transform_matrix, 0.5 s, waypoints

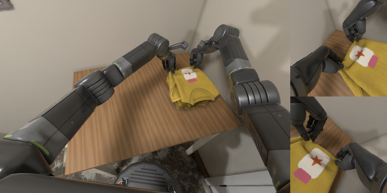R 679 -202 87, -19 -4 -98, 84 51 -18, 1, tips 15 41 123, 21 56 125, 4 57 126, -13 51 122, -28 52 109. L 632 -80 87, -18 -29 -94, -97 22 12, 0, tips 18 -36 126, 22 -54 127, 4 -50 125, -13 -47 121, -28 -49 110. Base. Camera 91 7 582, 57 7 -82, 12 -99 -1
right matrix: -0.508 0.841 -0.186 0.679 0.859 0.510 -0.041 -0.202 0.060 -0.181 -0.982 0.087; gripper: 0.001; thumb: 0.015 0.041 0.123; index: 0.021 0.056 0.125; middle: 0.004 0.057 0.126; ring: -0.013 0.051 0.122; little: -0.028 0.052 0.109
left matrix: -0.166 -0.969 -0.184 0.632 -0.931 0.216 -0.294 -0.080 0.325 0.122 -0.938 0.087; gripper: 0.000; thumb: 0.018 -0.036 0.126; index: 0.022 -0.054 0.127; middle: 0.004 -0.050 0.125; ring: -0.013 -0.047 0.121; little: -0.028 -0.049 0.110
base: 0.000 0.000 0.000

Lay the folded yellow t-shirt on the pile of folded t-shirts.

right matrix: -0.508 0.843 -0.174 0.686 0.859 0.511 -0.035 -0.199 0.060 -0.167 -0.984 0.085; gripper: 0.000; thumb: 0.017 0.054 0.118; index: 0.020 0.048 0.122; middle: 0.004 0.052 0.123; ring: -0.013 0.052 0.122; little: -0.028 0.053 0.109
left matrix: -0.167 -0.969 -0.182 0.639 -0.931 0.216 -0.294 -0.077 0.324 0.121 -0.938 0.086; thumb: 0.017 -0.059 0.117; index: 0.020 -0.040 0.122; middle: 0.004 -0.046 0.123; little: -0.028 -0.048 0.110
